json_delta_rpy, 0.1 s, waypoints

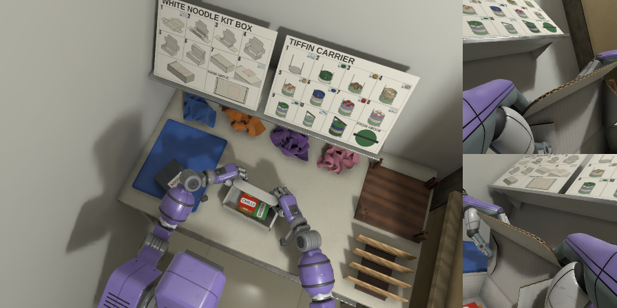R 586 -69 926, 24 57 -79, 72 45 54, 42, tips 14 16 124, 21 73 125, 4 73 125, -12 74 121. L 601 70 931, 20 -57 -79, -76 42 -50, 6, tips 16 -36 123, 21 -58 125, 4 -56 124, -13 -54 122. Base. Camera 157 -100 2332, 35 17 -92, 43 -90 -1

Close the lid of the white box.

{"right": {"position": {"x": 1.9, "y": 3.1, "z": 2.0}, "rotation": {"roll": 1.4, "pitch": 3.6, "yaw": -5.5}, "grip": 0.37, "thumb": {"thumb_x": 1.0, "thumb_y": 0.3, "thumb_z": 0.0}, "index": {"index_x": 0.0, "index_y": 1.0, "index_z": 0.0}, "middle": {"middle_x": 0.0, "middle_y": -11.0, "middle_z": 0.0}, "ring": {"ring_x": 0.0, "ring_y": -11.0, "ring_z": 0.0}}, "left": {"position": {"x": -0.3, "y": 0.3, "z": -1.0}, "rotation": {"roll": 0.2, "pitch": 0.0, "yaw": -0.4}, "grip": 0.00, "thumb": {"thumb_x": -1.4, "thumb_y": -7.1, "thumb_z": -2.4}, "index": {"index_x": -0.5, "index_y": 8.4, "index_z": -3.3}, "middle": {"middle_x": 0.0, "middle_y": 0.1, "middle_z": 0.0}, "ring": {"ring_x": 0.0, "ring_y": 0.1, "ring_z": 0.0}}, "base": {"forward": -0.3, "left": 0.0, "turn_left": 0.0}}
